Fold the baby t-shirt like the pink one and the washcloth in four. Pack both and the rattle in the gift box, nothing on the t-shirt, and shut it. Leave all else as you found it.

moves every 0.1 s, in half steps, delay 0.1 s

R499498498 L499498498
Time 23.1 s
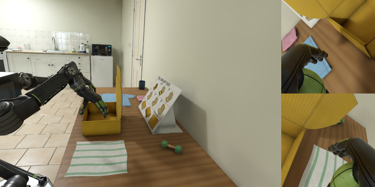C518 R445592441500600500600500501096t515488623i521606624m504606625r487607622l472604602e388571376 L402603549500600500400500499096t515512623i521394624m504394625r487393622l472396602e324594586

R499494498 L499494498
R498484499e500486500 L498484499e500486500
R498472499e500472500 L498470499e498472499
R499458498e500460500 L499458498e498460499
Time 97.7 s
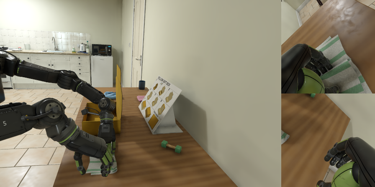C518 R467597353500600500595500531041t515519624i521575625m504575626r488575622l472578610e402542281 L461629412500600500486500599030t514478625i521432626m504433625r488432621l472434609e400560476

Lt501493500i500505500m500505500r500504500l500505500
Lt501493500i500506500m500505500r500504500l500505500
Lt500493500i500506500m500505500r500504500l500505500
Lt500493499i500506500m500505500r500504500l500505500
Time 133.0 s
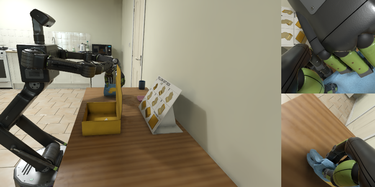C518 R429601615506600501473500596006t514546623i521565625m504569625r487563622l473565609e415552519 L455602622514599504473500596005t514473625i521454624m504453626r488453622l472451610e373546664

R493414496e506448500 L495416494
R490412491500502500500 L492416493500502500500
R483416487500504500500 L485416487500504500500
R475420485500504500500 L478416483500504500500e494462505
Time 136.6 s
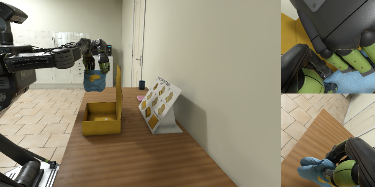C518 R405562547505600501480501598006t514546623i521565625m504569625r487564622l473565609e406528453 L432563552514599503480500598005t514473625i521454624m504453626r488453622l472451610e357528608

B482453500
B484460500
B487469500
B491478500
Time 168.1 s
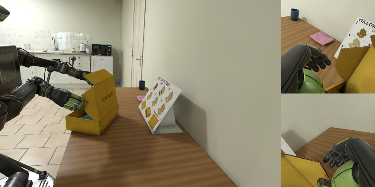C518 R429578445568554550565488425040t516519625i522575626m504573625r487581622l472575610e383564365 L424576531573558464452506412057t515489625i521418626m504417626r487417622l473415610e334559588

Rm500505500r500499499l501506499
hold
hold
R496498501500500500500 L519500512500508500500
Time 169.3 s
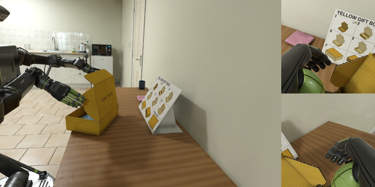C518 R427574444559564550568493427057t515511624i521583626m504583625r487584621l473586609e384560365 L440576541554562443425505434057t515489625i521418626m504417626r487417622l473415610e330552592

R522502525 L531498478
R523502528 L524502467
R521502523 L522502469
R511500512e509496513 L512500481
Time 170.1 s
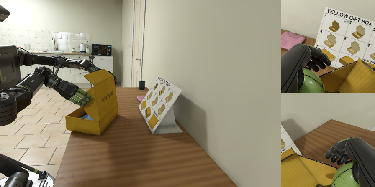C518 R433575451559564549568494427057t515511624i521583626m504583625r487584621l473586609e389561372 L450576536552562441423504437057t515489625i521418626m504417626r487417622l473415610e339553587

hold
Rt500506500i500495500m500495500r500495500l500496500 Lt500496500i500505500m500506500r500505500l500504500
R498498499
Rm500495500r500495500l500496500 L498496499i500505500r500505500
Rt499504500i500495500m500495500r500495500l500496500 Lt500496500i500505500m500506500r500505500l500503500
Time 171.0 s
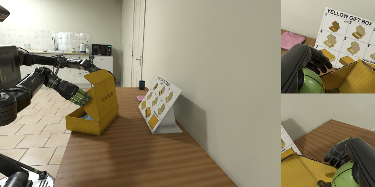C518 R433575451559564549568494427038t515520624i521573626m504573625r487574622l473577609e389561372 L450576536552562441423504437039t515482625i521428626m504429626r487427622l473422610e339553587

Rt500504500i500494500m500495500r500495500l500496500 Lt500495500i500506500m500506500r500505500l500503500
Rt500504500i500494500m500495500r500495500l500496500 Lt500494500i500506500m500506500r500505500l500504500
Rt500504500i500494500m500495500r500495500l500496500 Lt500494500i500506500m500506500r500505500
Rt500505500i500494500m500495500r500495500l500496500 Lt500494500i500506500m500506500r500505500l500504500
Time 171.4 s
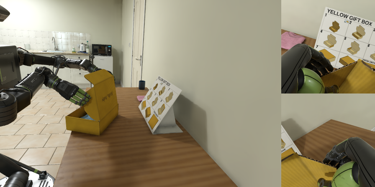C518 R433575451559564549568494427027t515524624i521566626m504567625r487568622l473572609e389561372 L450576536552562441423504437025t515476625i521435626m504436626r487433622l472426610e339553587

Rt500505500i500494500m500495500r500495500l500495500 Lt500493500i500506500m500506500r500505500l500504500
Rt500505500i500494500m500495500r500495500l500495500 Lt500494500i500506500m500506500r500505500l500504500
Rt500505500i500494500m500495500r500495500l500495500 Lt500493499i500506499m500506499r500505500l500505500
Rt500505500i500493500m500495500r500495500l500495500 Lt500494499i500506499m500506499r500505500l500505500
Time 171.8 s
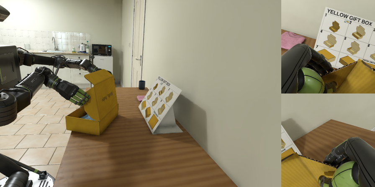C518 R433575451559564549568494427015t515530625i521559626m504561625r487561622l473567609e389561372 L450576536552562441423504437011t515469625i521442626m504444626r487439622l472431610e339553587

Rt500505500i500493500m500495500r500495500l500495500 Lt500494500i500506500m500505500r500505500l500506500
Rt500505500i500499499m500495500r500495500l500495500 Lt500496500r500505500l500506500
Rt500505500i500500499m500495500r500495500l500495500 Lt500496500m500499500r500506500l500506500
Rt500505500m500495500r500495500l500495500 Lt500494497i500503498m500502498r500509500l500514500
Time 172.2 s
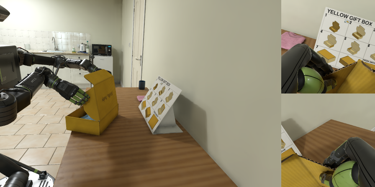C518 R433575451559564549568494427004t515536625i521554626m504555625r487555622l473561609e389561372 L450576536552562441423504437001t515464625i521448626m504448626r487445622l472438610e339553587

Rt500505500m500499500l500495500 Lt501488495i500506497m500504497
Rt500504499i500498499m500499499r500494500l500492500 Lt502483493i499509496m501506497r501503499
Rt501510496i499494498m500497498r500498499 Li499507497r501504498
Rt501516493i499492497m501495497r501496498 Li499507497
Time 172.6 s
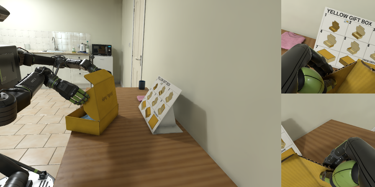C518 R433575451559564549568494427001t515537625i521554625m504553626r487552623l473553610e389561372 L450576536551562441422505437000t515463624i521449625m504449625r487450622l472450610e339553587

Rt502518493i499492497r501496498 Lr501503499
Rm501495498r501497499l500499500 Lm500504499
Lr501503499
Rr501497498
Rm500496498
hold
R501498502 L494498498500498500500
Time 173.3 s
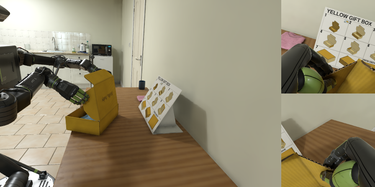C518 R433575451559564549568494427000t515539624i521552625m504552625r488552622l473550610e389561372 L450576536552562441422505437000t516463624i521449625m504449625r487450622l472451610e339553587

R508500509 L490500497500494500500
R513502512 L487500496500490500500
R514502515502502501500 L488500492500486500500
R514502517r500499499 L489498488499484502500
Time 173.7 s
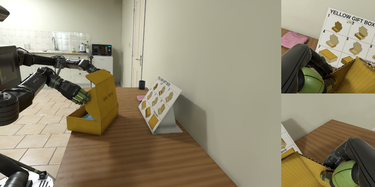C518 R435576452559564549568494427000t516539624i521552625m504552625r488551621l473550610e389561373 L448576536555563444426505433000t516462624i521448625m504449625r487451622l472451610e339554587

R517502513502504501500 L487498486498484501500
R521502514 L486498483498484499500
R523500515500502500500 L485498481500482500500t500485494i499510496m500503498r500502499
R527500516502502501500 L485498479500480500500
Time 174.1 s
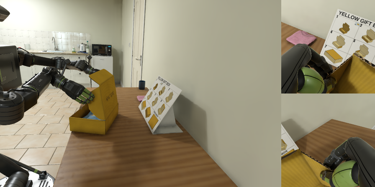C518 R439576455560564548566495425000t516539624i521553625m504552625r488551621l473550610e391562377 L446576534561562452436504424000t517462624i521446626m504450625r488453621l472451610e340556586

R528500519502502499500t500516494i500490497e511496520 L488498476498480499500e524506482
R527502520502502499500 L491498474498480499500
R526500524 L493498475500482500500t499486495i500511496
R526500524502500501500 L495500474500482500500
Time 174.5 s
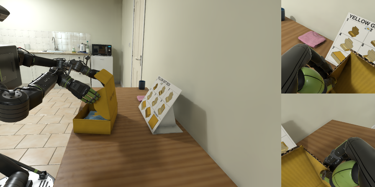C518 R445576458562563547564495423000t517540624i521555626m504552625r488551620l473550610e393562381 L444576532569562463450504414000t517461624i520445626m504449625r488454621l472451610e345557583

R526500524502500501500t498514494m500497499 L495500474498482499500
R525500520502500501500 L495502474498484501500t497488495
R525500515 L497502476498486501500
R523500513502498501500 L498500479498488499500
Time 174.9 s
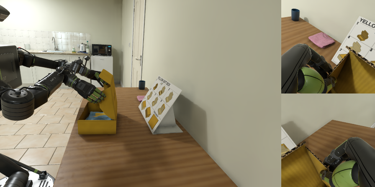C518 R452576461563563545561496421000t517540624i522556627m504552625r488551620l473550610e395562385 L444576530574562474464504407000t517460623i520443627m504448625r488454621l472451610e351560578

R521500512 L498500479498490499500
R517500513502498501500e505494510 L497500480498492499500e523500479
R513500512 L499500481498492501500
R507500510 L499498483498496501500
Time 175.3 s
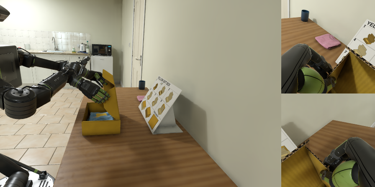C518 R457576461564563545560496420000t517540624i522556627m504552625r488551620l473550610e396562387 L443576529577561482475504403000t517460623i520443627m504448625r488454621l472451610e355561573

R502500509t497514495i499487495 Lt496489496m500505498
L500498487500504500500
R497500510
hold
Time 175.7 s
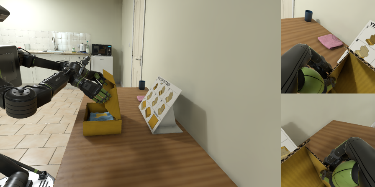C518 R458576462564563545560496420000t517540624i522556626m504552625r488551620l473550610e396561388 L443576528577562485478504403000t517461623i520443627m504448625r488454621l472451610e357561571

R491504508502498499500t496512495m500498499 L495504488499504498500
R480510505504498495500 L485510487500502494500t495490496
R468516501503500490500t495511496 L473516484501502490500
R462522501504500487500i498487495 L468520480501500488500t495491497
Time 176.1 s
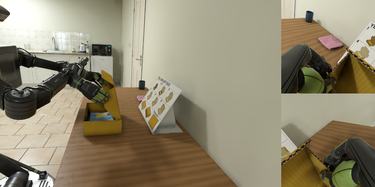C518 R456577461566560545559496419000t517540624i522556626m504552625r488551620l473550610e395562388 L441577528579559486479505402000t516461623i520443627m503448625r488454621l472451610e356562572

R458528500504500487500r500501500 L466524482502500486500
R459532498504498487500t496511496 L466528482502504486500
R465532498503496488500 L469530485501504488500
R471528500503496490500e481534492 L477526487501504490500e480534498
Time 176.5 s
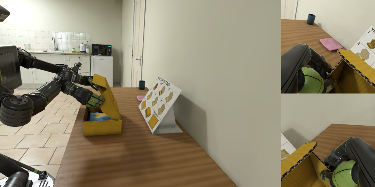C518 R449582460573551545557491418000t515540624i521557626m504552625r488551620l473550610e393568385 L434582526585551488481509402001t514462624i520443627m503449625r488454621l472451610e353567572

R481520501502498494500e484530497 L487518488500504494500e484530497
L495510490501504498500
hold
R496502505 Lt499490496m501503498
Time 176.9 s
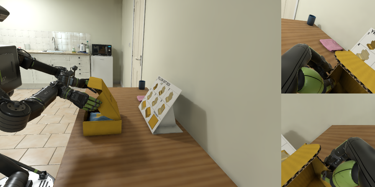C518 R446585459575548546556490418000t515540624i521556626m504553625r488551620l473550610e390573384 L432585526588547489482511402001t514462624i521443627m503449625r488454621l472451610e350573572

hold
R491510504499496498500t498510496m500498499 L494510492501506498500
R482522499500494494500e478530489 L484522491502508494500e475528501
R478532496501492490500e465546484 L478532491502508492500e463544500
R478534496501492490500e461546483 L479534492503508490500e461544499
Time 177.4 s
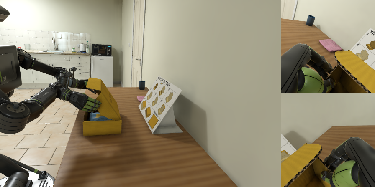C518 R445587459576546546557488419000t515539624i521556626m504552625r488551620l473550610e388575383 L430587525589545488481512403001t514462624i521444626m504448625r488454621l472451610e348575572

R482530499500494492500e466538488 L483530493505506491500e465536498
R485526500502496494500e473530492 L487524494504506493500e471530498
R489518501501496496500e483520495 L492516493501504496500e482520497
R493510502501498498500 L496510493t500490497m500503499
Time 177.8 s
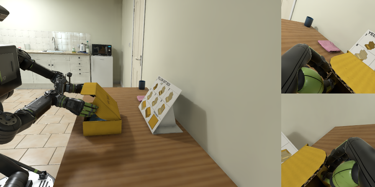C518 R441592458578540549558485420000t514539624i521556626m504552625r488551620l473550610e381584381 L427592525591539487480516403001t514462624i521444626m504449625r488454621l472451610e340583572

hold
L500502494
Rt500510497m500499500
Rt500505498i500494498 L499500496
R498502501t499500500i500499500m500499500e494506498 L498500499t501489497e491504502
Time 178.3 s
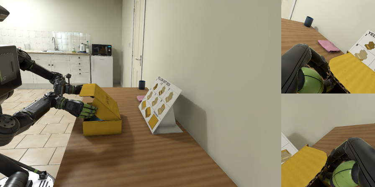C518 R441593457578539549558484420000t514539624i521556626m504552625r488551620l473550610e380585380 L426593525592538487480516403001t514462624i521444626m504449625r488454621l472451610e339584572

R498502499t500498500i500502500m500502500r500502500l500502500e488512497 L498498501e487510500
R499500498t500496500i500504500m500505500r500505500l500505500e488512497 L498498501e487510500
R487498494t500489500i500511500m500513500r500508500l500515501e488510492 Li499513495e492508500
R464494487t500484500i499516499m500518500r500518501l499520500e479514488 L499498498
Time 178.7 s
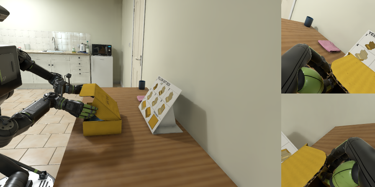C518 R441594457578539550559485420005t514537624i521559627m504555626r488553620l473552609e378587380 L426593526592538486479516403000t514462624i521445626m504449625r488454621l472451610e337586572

R447494482i500514499m500512499r500516501l500516500e467524484
R442494483i500507499m500509499r500513501e455536489 Lt502489496m500502499
R453490474497494503500i501501500l500506499e458520471
R473480457495486509500i500499500e471478435
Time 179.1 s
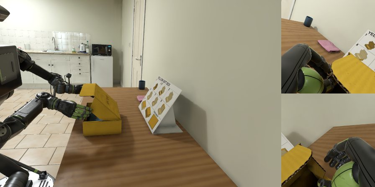C518 R431593454577540550559485421035t514522624i521574625m504570625r488571621l473571610e371592377 L426593526591538486479516404000t514463624i520446626m504449625r488454621l472451610e337586572

R494474440494478515500i500499500e482438405
R511474434493474517500e483412395
R519474435491472518500
R522472438490470520500
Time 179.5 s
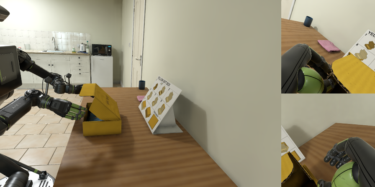C518 R429589444565549558571487431037t514521624i521573626m504573625r488573622l472575609e366581360 L426593526591538486479516404000t514463624i520446626m504449625r488454621l472451610e337586572

R518478453494478515500
R507486477496490507500
hold
R498498501500500500500
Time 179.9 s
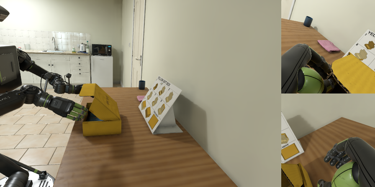C518 R432586434550558564582492443037t514521624i521573626m504573625r488573622l472575609e361565347 L426593526591538486479516404000t514463624i520446626m504449625r488454621l472451610e337586572

hold
hold
R496472499490482507500t501488500i500512500m500512500r500512500l500513500
R492444498481464515500t501478500i500521500m500518501r500516501l500521498
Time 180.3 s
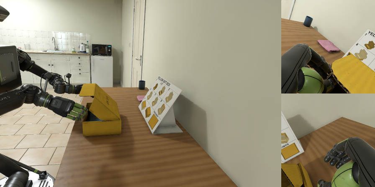C518 R432586434550558564582492443037t514521624i521573626m504573625r488573622l472575609e361565347 L426593526591538486479516404000t514463624i520446626m504449625r488454621l472451610e337586571

R493426504476456518500m500518501r500516501
R493428517474454519500m500512500r500512499
R491432537470456516500t500496500r500507499
R490442557464458515500i500501500 Lt503489497m500501500
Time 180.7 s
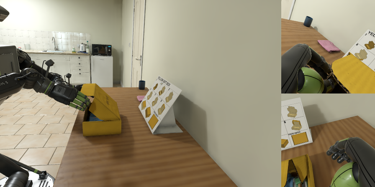C518 R430574435523573564595496470077t515500624i521593626m504592626r488591623l472596607e363553344 L426593526591538486479516404000t515463624i520446626m504449625r488454621l472451610e337586571

R490454585459464511500e610488586
R491462604457468506500e620478612
R490468612458472502500e611468632
R492476612459474505500e593460639
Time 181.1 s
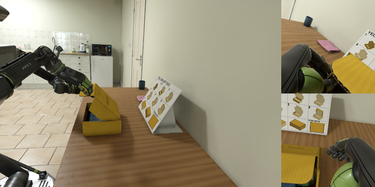C518 R428564451501590544600500498080t515499625i521594626m504595625r488595622l472596607e384549361 L426593526591538486479516404000t515463624i520446626m504449625r488454621l472451610e337586571

R500484608465480506500e571458635
R505494606468482509500
R509506607471486513500
R514510610476488512500 Lt500488496i500512495
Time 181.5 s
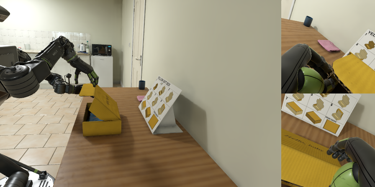C518 R428562473491598517599507513080t515499625i521594626m504595625r488595622l472596607e400541390 L426593526591538486479516404000t516463624i520446626m504449625r488454621l472451610e337587571

R516520609478488512500
R514526602478490510500
R504536572486494506500 L498498499
R493542540
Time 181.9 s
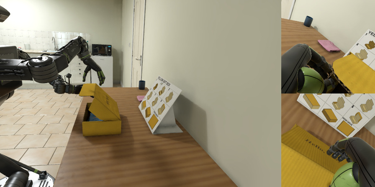C518 R430566496480598497596520519080t515499625i521594626m504595625r488595622l472596607e402536419 L426593526591538486479516403000t516463624i521447626m504449625r488454621l472451610e337587571

R492530512
hold
R501498498502500501500
hold
